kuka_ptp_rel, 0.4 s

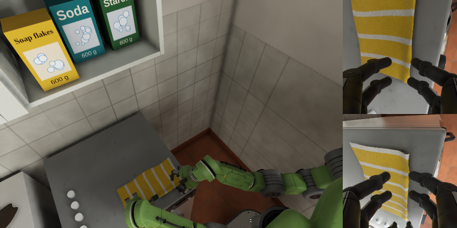R joints -55 14 63 47 131 121 9, 450 275 60, 36 29 -89, -93 2 -37, 28, tips 18 -22 147, 18 22 147, -18 22 146, -18 -22 147. L joints 46 -11 86 52 75 -145 21, 457 487 54, 37 -1 -93, -93 -1 -37, 30, tips 19 25 146, 18 -21 145, -18 -21 145, -18 21 145. Torso joints 567. Camera 158 479 1000, 53 -33 -78, -55 -83 -3

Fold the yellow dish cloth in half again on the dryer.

R: PTP_REL {A1 5.97, A2 -3.40, A3 7.60, A4 2.04, A5 -4.69, A6 11.07, A7 -12.25}
R: GRIP(28.6)
L: PTP_REL {A1 -3.28, A2 2.23, A3 3.05, A4 -2.55, A5 2.80, A6 -4.42, A7 21.49}
L: GRIP(59.8)
L: SET_thumb({thumb_x 0.0, thumb_y 4.5, thumb_z 0.0})
L: SET_index({index_x 0.0, index_y -5.4, index_z 0.3})
L: SET_middle({middle_x 0.0, middle_y -5.5, middle_z 0.3})
L: SET_ring({ring_x 0.0, ring_y 6.9, ring_z 0.1})
